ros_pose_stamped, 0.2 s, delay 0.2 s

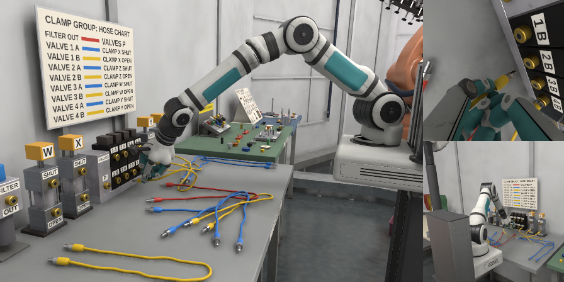R 717 329 56, 50 -2 -87, 22 -96 15, 14, tips 0 -11 148, -20 7 93, 16 21 146, -5 5 147, 12 4 124. Base. Camera 123 1132 393, 40 -89 -22, -91 -42 1
pose: {position: {x: 0.7171, y: 0.3294, z: 0.0555}, orientation: {x: 0.958, y: 0.129, z: 0.254, w: 0.045}}
gripper: {position: 0.0137}
thumb: {thumb_x: 0.0000, thumb_y: -0.0110, thumb_z: 0.1480}
index: {index_x: -0.0200, index_y: 0.0068, index_z: 0.0930}
middle: {middle_x: 0.0157, middle_y: 0.0213, middle_z: 0.1464}
ring: {ring_x: -0.0046, ring_y: 0.0055, ring_z: 0.1473}
little: {little_x: 0.0123, little_y: 0.0039, little_z: 0.1243}
base: {forward: 0.0000, left: 0.0000, turn_left: 0.000}

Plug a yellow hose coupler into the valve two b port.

pose: {position: {x: 0.7178, y: 0.3291, z: 0.0572}, orientation: {x: 0.952, y: 0.142, z: 0.268, w: 0.046}}
gripper: {position: 0.0000}
thumb: {thumb_x: 0.0000, thumb_y: -0.0046, thumb_z: 0.1446}
index: {index_x: -0.0200, index_y: 0.0067, index_z: 0.0939}
middle: {middle_x: 0.0158, middle_y: 0.0213, middle_z: 0.1464}
ring: {ring_x: -0.0026, ring_y: -0.0026, ring_z: 0.1425}
little: {little_x: 0.0127, little_y: 0.0036, little_z: 0.1240}
base: {forward: 0.0001, left: 0.0000, turn_left: 0.000}
